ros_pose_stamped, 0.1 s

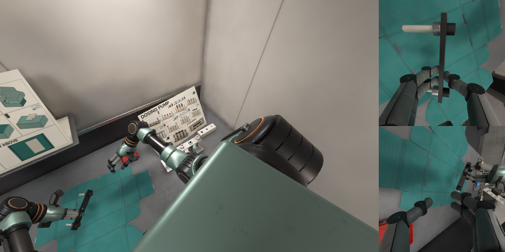R 556 -56 150, 6 70 -71, 6 71 71, 34, tips 0 -26 145, 12 25 146, -12 25 146. L 538 174 92, -16 -29 -94, -77 -56 30, 2, tips 0 9 145, 12 -10 147, -12 -10 146. Base. Head -50 50. Camera 105 -59 816, 41 -49 -77, -77 -64 0
right_pose: {position: {x: 0.5556, y: -0.0557, z: 0.1496}, orientation: {x: 0.041, y: 0.923, z: 0.381, w: 0.017}}
right_gripper: {position: 0.0342}
right_thumb: {thumb_x: 0.0000, thumb_y: -0.0263, thumb_z: 0.1450}
right_index: {index_x: 0.0115, index_y: 0.0250, index_z: 0.1462}
right_middle: {middle_x: -0.0115, middle_y: 0.0248, middle_z: 0.1463}
left_pose: {position: {x: 0.5380, y: 0.1740, z: 0.0916}, orientation: {x: 0.883, y: -0.439, z: -0.007, w: 0.166}}
left_gripper: {position: 0.0020}
left_thumb: {thumb_x: 0.0000, thumb_y: 0.0093, thumb_z: 0.1449}
left_index: {index_x: 0.0115, index_y: -0.0099, index_z: 0.1465}
left_middle: {middle_x: -0.0115, middle_y: -0.0097, middle_z: 0.1460}
base: {forward: 0.0000, left: 0.0000, turn_left: 0.000}
head: {pan: -0.874, tilt: 0.872}

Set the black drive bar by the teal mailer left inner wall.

right_pose: {position: {x: 0.5555, y: -0.0555, z: 0.1496}, orientation: {x: 0.041, y: 0.923, z: 0.381, w: 0.017}}
right_gripper: {position: 0.0338}
right_thumb: {thumb_x: 0.0000, thumb_y: -0.0259, thumb_z: 0.1447}
right_index: {index_x: 0.0115, index_y: 0.0247, index_z: 0.1461}
right_middle: {middle_x: -0.0115, middle_y: 0.0243, middle_z: 0.1465}
left_pose: {position: {x: 0.5410, y: 0.1488, z: 0.0949}, orientation: {x: 0.912, y: -0.352, z: -0.002, w: 0.209}}
left_gripper: {position: 0.0000}
left_thumb: {thumb_x: 0.0000, thumb_y: -0.0120, thumb_z: 0.1334}
left_index: {index_x: 0.0115, index_y: 0.0081, index_z: 0.1376}
left_middle: {middle_x: -0.0115, middle_y: 0.0063, middle_z: 0.1385}
